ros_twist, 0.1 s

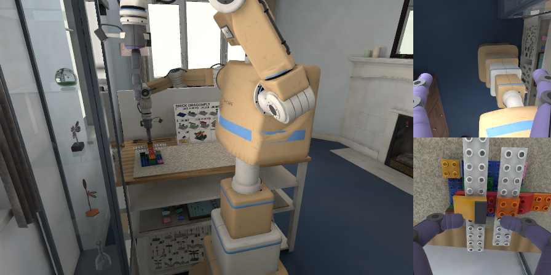R 397 -539 125, -1 -1 -100, -6 100 -1, 42, tips 0 -29 130, 0 29 131. L 397 182 546, 4 0 -100, 0 -100 0, 126, tips 0 75 146, 0 -74 147. Base. Camera 370 802 641, -22 -91 -35, -97 24 -1

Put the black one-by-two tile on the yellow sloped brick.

right_twist: {linear: {x: 0.002, y: 0.002, z: 0.006}, angular: {x: 0.00, y: 0.00, z: 0.00}}
right_gripper: {position: 0.043}
right_thumb: {thumb_x: 0.000, thumb_y: -0.021, thumb_z: 0.010}
right_index: {index_x: 0.000, index_y: 0.031, index_z: 0.015}
left_twist: {linear: {x: 0.000, y: 0.000, z: 0.000}, angular: {x: 0.00, y: 0.00, z: 0.00}}
left_gripper: {position: 0.126}
left_thumb: {thumb_x: 0.000, thumb_y: 0.000, thumb_z: 0.000}
left_index: {index_x: 0.000, index_y: 0.000, index_z: 0.000}
cmd_vel: {linear: {x: 0.000, y: 0.000}, angular: {z: 0.00}}
